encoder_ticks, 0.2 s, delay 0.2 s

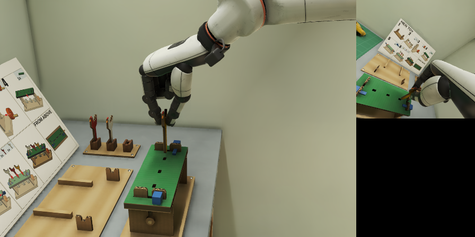R joints 8 -20 116 -19 46 -12, 550 -70 204, 11 -14 -98, 99 -10 12, 0, tips 16 58 177, 24 79 178, 9 64 89, -14 61 80, -31 59 72. Torso joints 316. Base. Camera 301 630 534, 27 -87 -41, -96 -29 -1
2134,1824,3368,1833,2569,1909,0,16,58,177,24,79,178,9,64,89,-14,61,80,-31,59,72,316,0,0,2048

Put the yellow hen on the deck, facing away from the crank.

2133,1825,3377,1834,2557,1915,0,19,68,174,25,69,175,10,64,90,-15,61,80,-31,59,72,316,0,0,2048
